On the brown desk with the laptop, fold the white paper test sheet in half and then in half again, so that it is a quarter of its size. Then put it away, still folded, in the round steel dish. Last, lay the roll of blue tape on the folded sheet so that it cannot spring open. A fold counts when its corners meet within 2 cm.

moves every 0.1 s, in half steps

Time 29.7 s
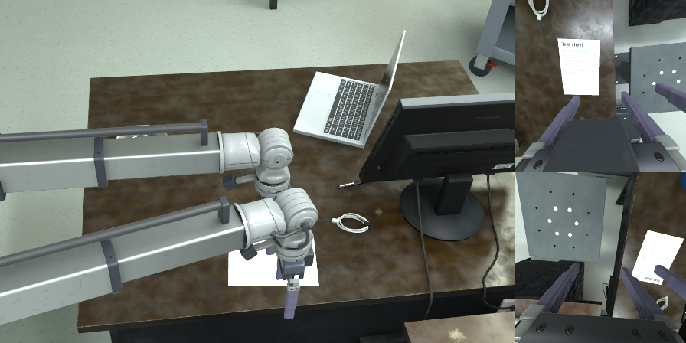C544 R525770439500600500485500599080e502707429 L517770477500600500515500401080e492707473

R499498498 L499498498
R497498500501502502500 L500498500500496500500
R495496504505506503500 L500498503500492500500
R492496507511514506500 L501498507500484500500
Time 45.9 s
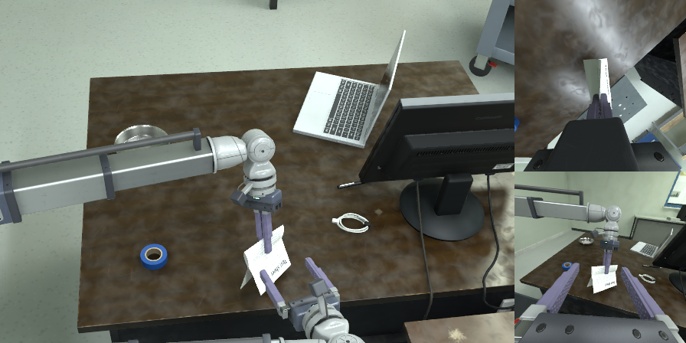C544 R524751443466526591594500535080e520734383 L517791483512590459583468455002e486734500

L490474477482526479500
R497498505 L490472479483526478500
R492498512 L490470479482524476500
R487498525 L491468481483524475500
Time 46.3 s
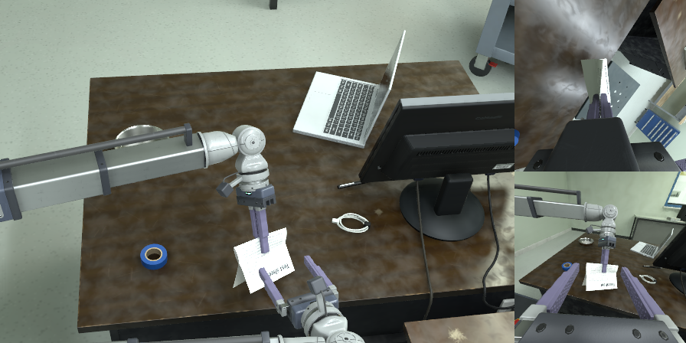C544 R523751444466526591594500535080e519734384 L516786479518582445568450446002e482734504

R482498537 L491466481485524473500
R478500554 L490466482484522472500
R473502566499500498500 L491464484484522472500
R467504579 L490462485485520471500
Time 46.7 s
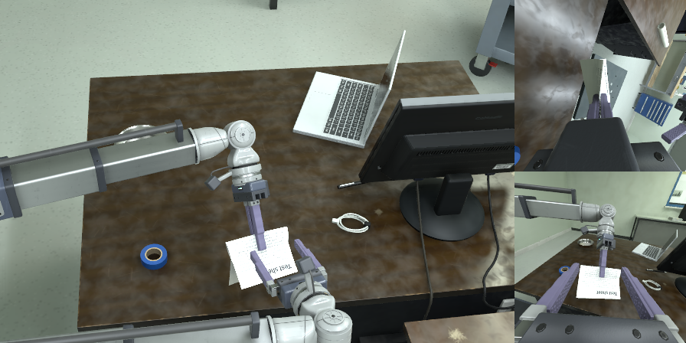C544 R519752456466527590594500535080e516735393 L514780475523571433547432444002e477735507

R466502585496500498500 L491460487487520469500
R464504590 L490460488488518471500
R467504584496500498500 L492462491489516472500
R473502566 L493470492492510478500
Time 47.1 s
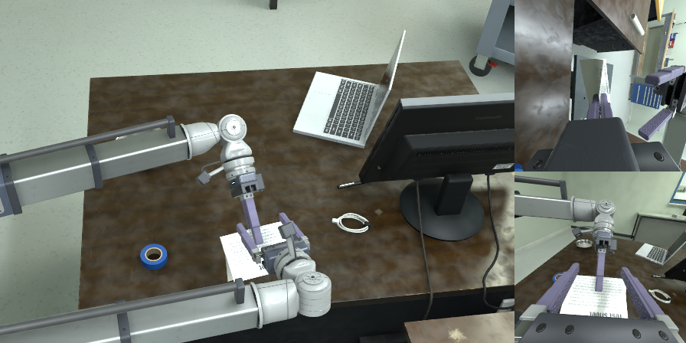C544 R512753474466529589594500535080e509734409 L512772473528560425525420445002e472734510

R483500544 L495480494495506485500
R490498522 L496488495496504493500
R497498505
L499496498500500500500
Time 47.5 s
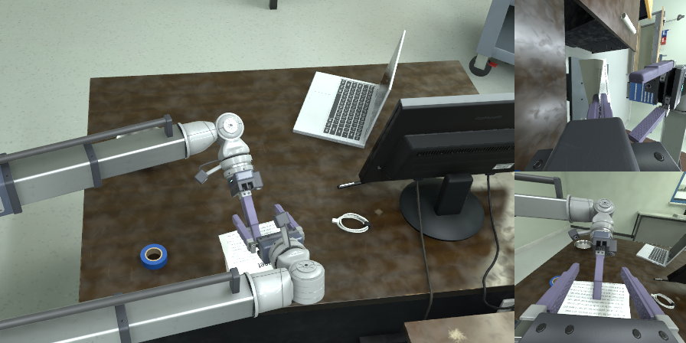C544 R510753478467530589594500535080e507734415 L512771473529557423520418446002e471734511

L499498498
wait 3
R497496497
L497496497
hold
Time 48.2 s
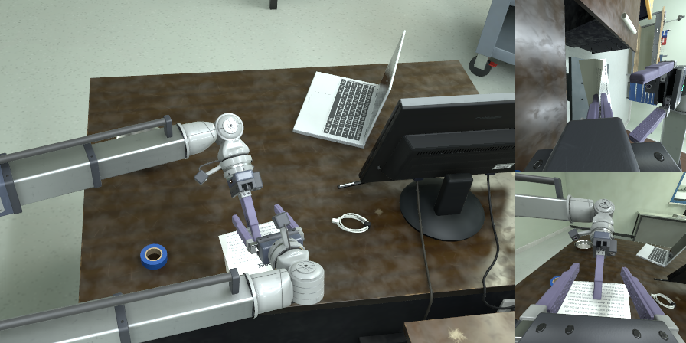C544 R510753478467529590594500535080e507734415 L512771473529557423520418446002e471734510

L499496498
hold
hold
L499486498495500497500
L500472500488500495500
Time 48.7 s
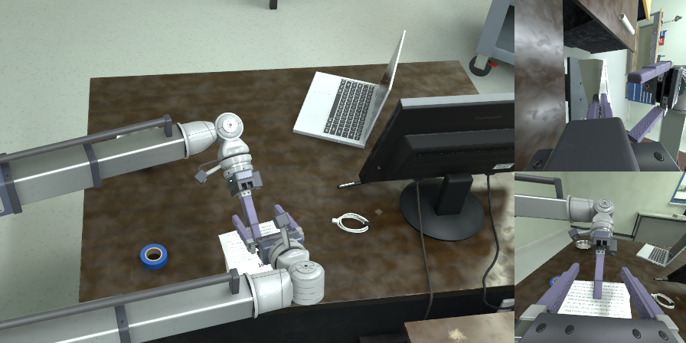C544 R510753478467529590594500535080e507734414 L512769472530555422519417448002e471734511

L500458500481500493500
R500494500501500502500 L500446500474502491500
R500484500505500503500 L500440500472502490500
R499474498511500504500 L500442500475500490500
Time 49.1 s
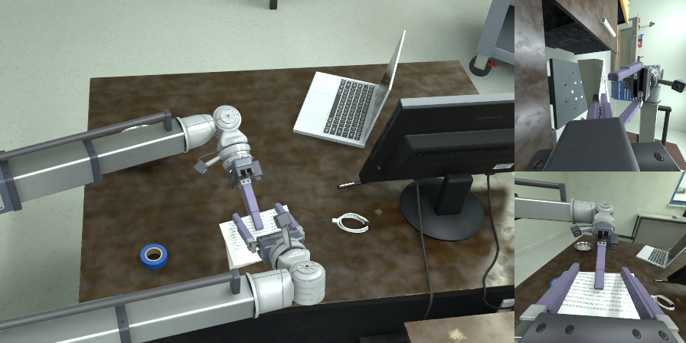C544 R510752478466527590594500535080e507734414 L512759473532539414513408463002e470734515

R499464498515500505500 L499446498477500491500
R499458498518500506500 L497446500477500491500
R499456498518500506500 L499448498478500493500
R499458498517500507500 L499450498479500491500
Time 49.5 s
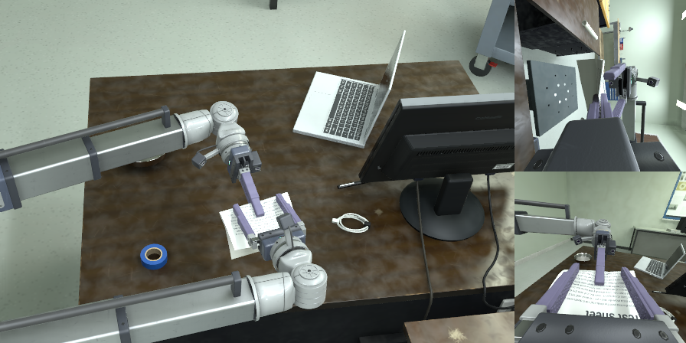C544 R510744478465515593594500535080e508734413 L512750473534523409508403478002e469734518

R499466498512500505500 L499450498479500491500
R499476498510500505500 L497452500481500493500
R497484500 L499456498483500493500
R497488500504500502500 L499462498485500495500
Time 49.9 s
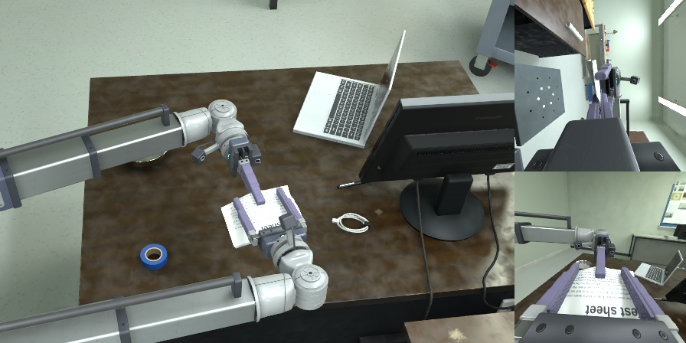C544 R510740478465508593594501535080e508734413 L512741473535510407503400491002e468734519

R499496498502500499500 L499466498488500495500
R499500498499500498490 L499470498488500495500
R499504498 L499474498490500495500
R497504500497500500490 L497480500492500497500
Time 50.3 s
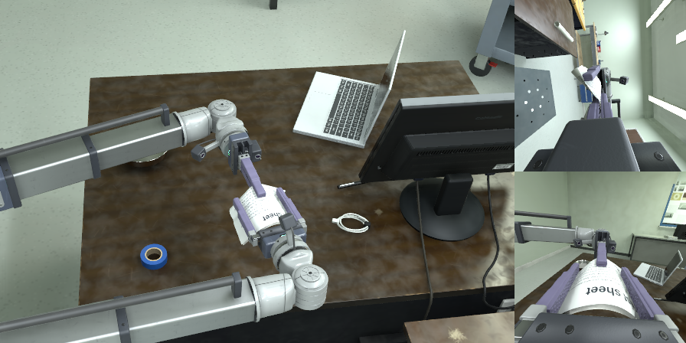C544 R510740478465509593594500535077e508734413 L512736473535502406500400498002e468734520

R497506500496500498500 L497486500
R499510498495500497490 L499492498
R499510498495500497490
R499510498495500497490
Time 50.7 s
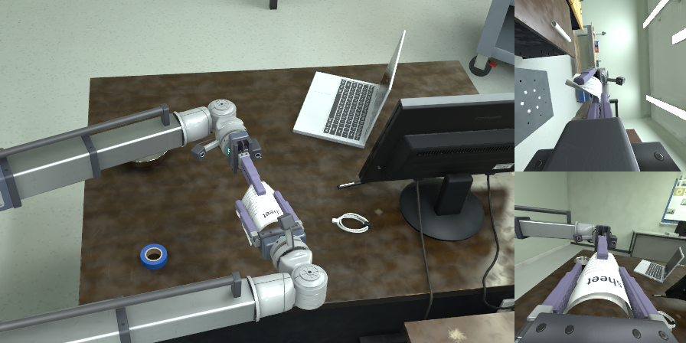C544 R510743478465513593594500535068e508734413 L512735473535500406500400500002e468734520

R499510498493500498490
R499510498494500500490
R499506498496500498490
R497502500499500498490
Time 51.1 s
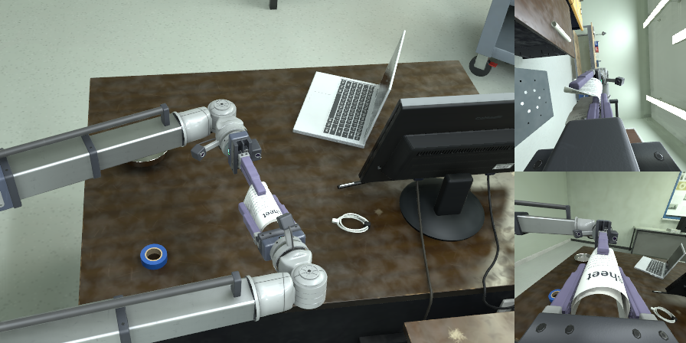C544 R510745478465516592594500535051e508734413 L512735473535500406500400500002e468734520

R497500500499500498490
R499500498499500498490
R499498498500500500490
R499498498500500500490
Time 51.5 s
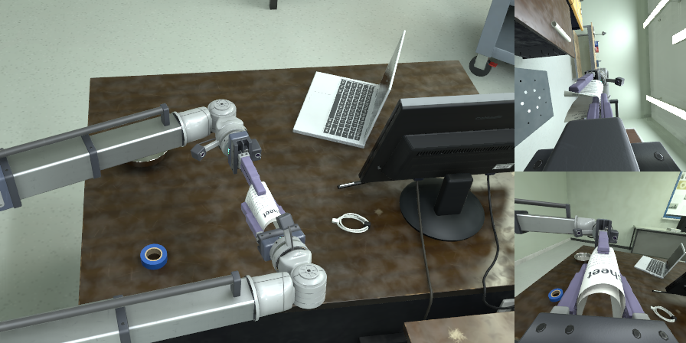C544 R510745478465517592594500535040e508734413 L512735473535500406500400500002e468734520

R499498498500500500490
R499498498500500500490
R499498498500500500490
R499496498500500500490
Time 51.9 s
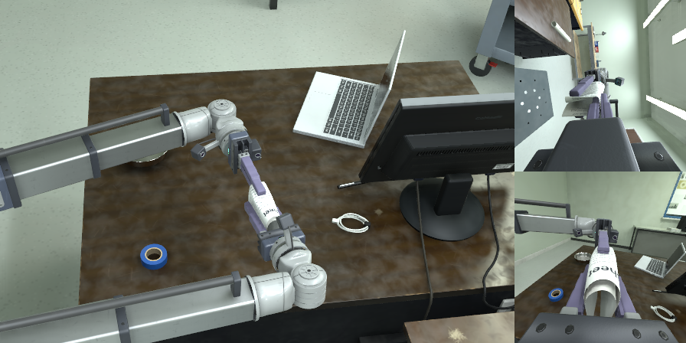C544 R510745478465517592594500535026e508734413 L512735473535500406500400500002e468734520

R499496498500500500490
R499496498500500500490
R499498498500500500490
R499498498500500500494
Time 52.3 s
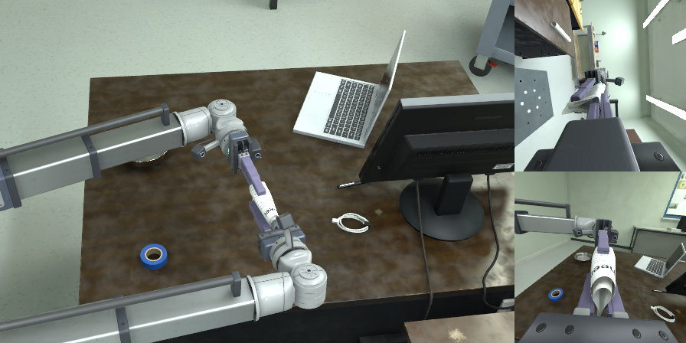C544 R510745478465517592594500535007e508734413 L512735473535500406500400500002e468734520

R499498498500500500495
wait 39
L497496500500500500514
L497496500500500500510
hold
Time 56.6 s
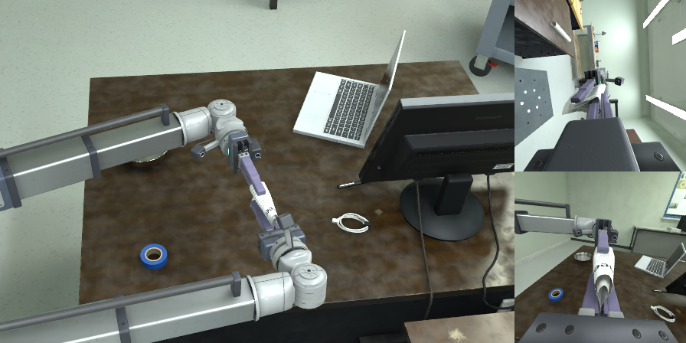C544 R510745478465517592594500535003e508734413 L512735473535500406500400500006e468734520

hold
L499498498
hold
L497496505
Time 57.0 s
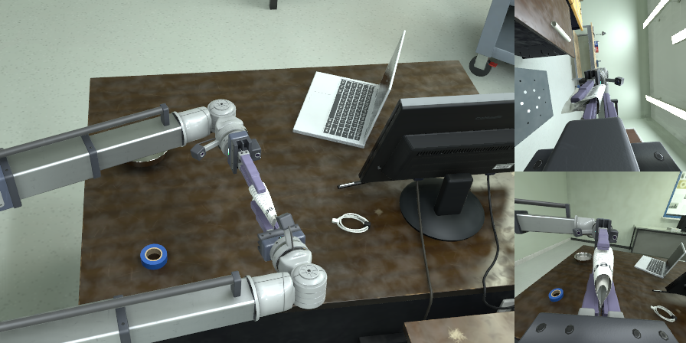C544 R510745478465517592594500535003e508734413 L512735473535500406500400500012e468734520

L492496518
L485496534
L480498547
L481500548
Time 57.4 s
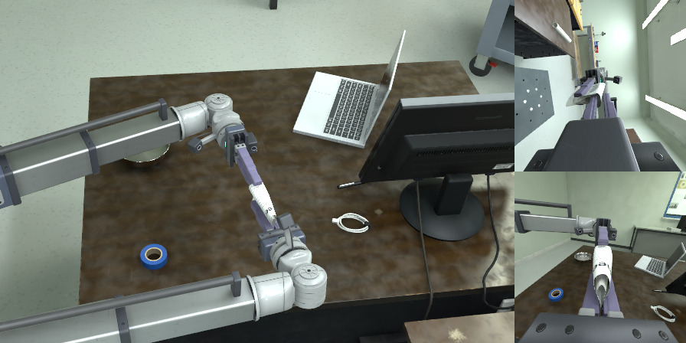C544 R510745478465517592594500535003e508734413 L510735479535500406500400500012e466734525

L483502544503500500500
L487502530494500524538
L492500512479500561500
L496498501467500590500
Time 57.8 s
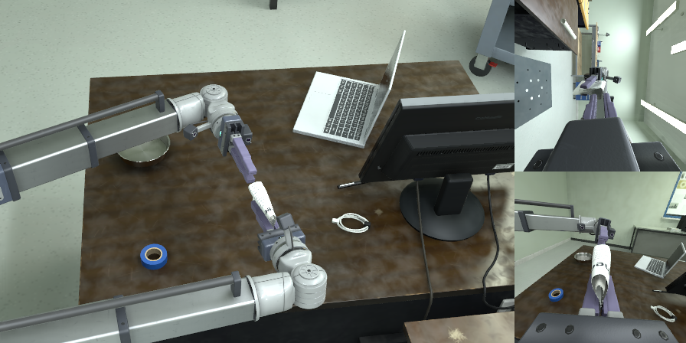C544 R510745478465517592594500535003e508734413 L507736486535501406519402506012e464734531

R499496498500500500495 L499498498463500601500
L499498498463498604500
L499496498461498605500
L499496498462498602500
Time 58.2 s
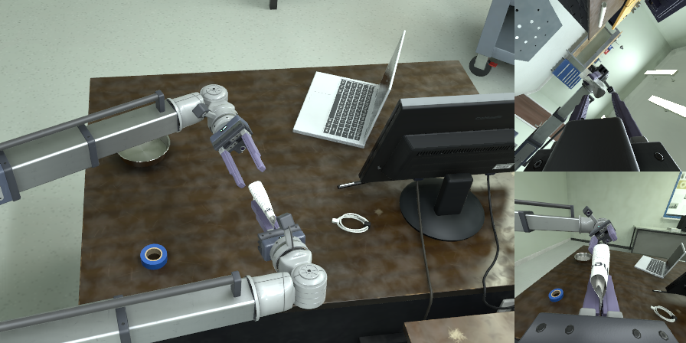C544 R510745478465517592594500535002e508734413 L507736486535501406578444528047e464734531

R497498500 L499496498462498602500
L499496498470498582505
L499496498484500543500
hold
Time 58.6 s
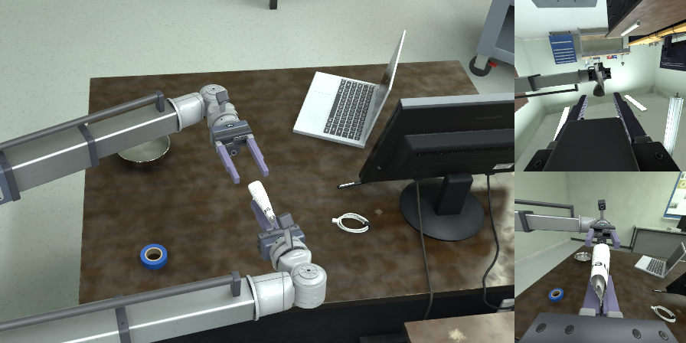C544 R510745478465517592594500535002e508734413 L507736486535501406594500535051e464734531

hold
L501498489
L508498472
L516498452
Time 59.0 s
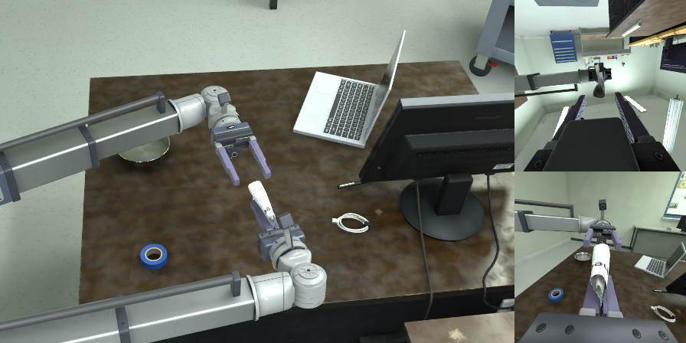C544 R510745478465517592594500535002e508734413 L508736484535501406594500535055e465734529

L523498432
L525498428
L520498440
L513498463
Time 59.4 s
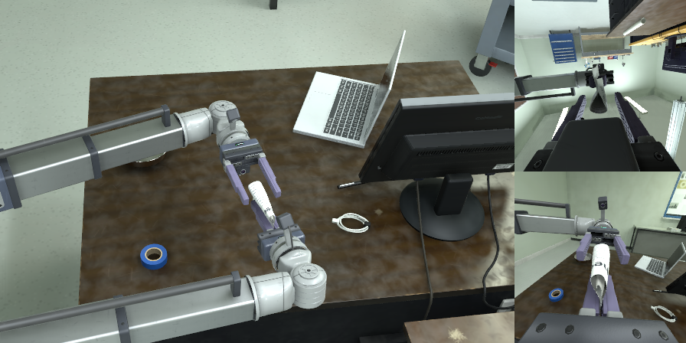C544 R510745478465517592594500535002e508734413 L513736471535501406594500535055e469734518

L504498483
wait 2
L499498498500500500460
L499498498500500500460
L499496498500500500460
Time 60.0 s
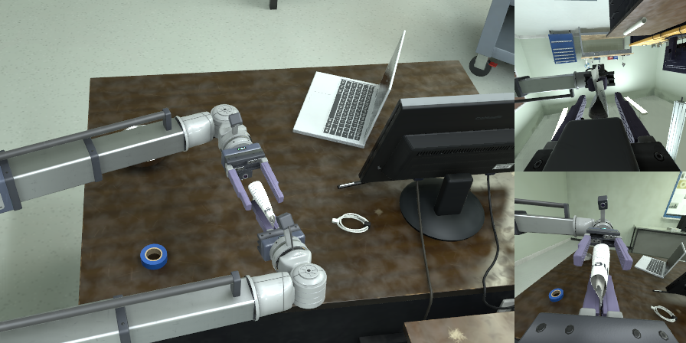C544 R510745478465517592594500535002e508734413 L514736468535502406594500535055e470734516

hold
hold
L497498500500500500460
L497498500500500500460
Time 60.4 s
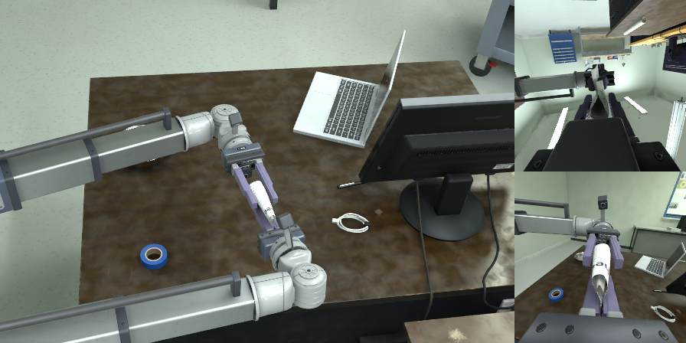C544 R510745478465517592594500535002e508734413 L514736469535502406594500535027e470734516

hold
hold
hold
hold
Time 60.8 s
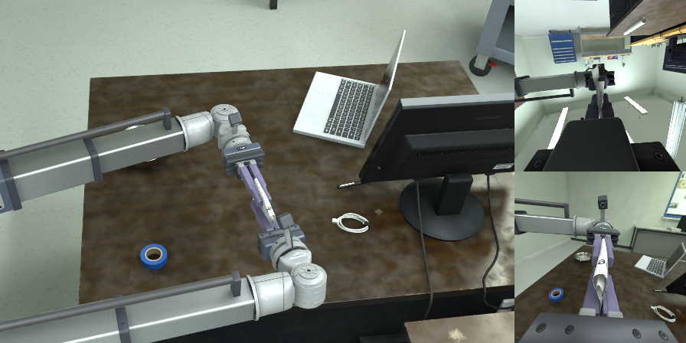C544 R510745478465517592594500535002e508734413 L514736469535501406594500535005e470734516

hold
hold
hold
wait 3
R499496498500500500540
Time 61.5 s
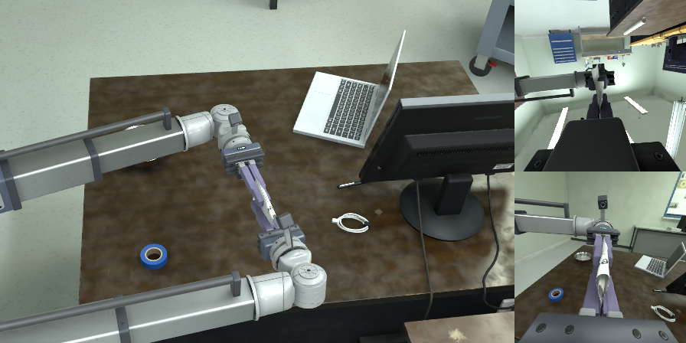C544 R510746478465517592594500535002e508734413 L514736469535501406594500535002e470734516

R499496498500500500540
R499496498500500500540
R499496498500500500540
R499496498500500500534
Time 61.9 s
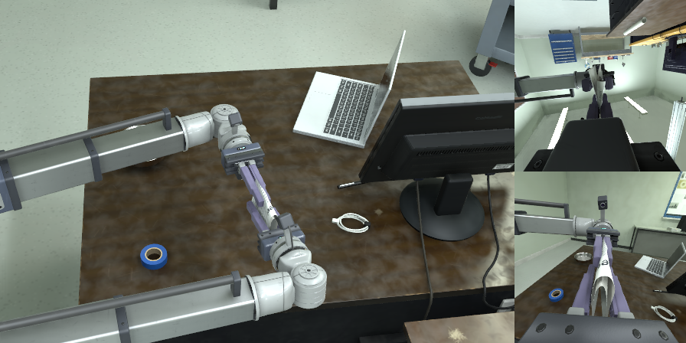C544 R510745478465517592594501535024e508734413 L514736469535502406594500535002e470734516

hold
hold
hold
R500498497500500500505
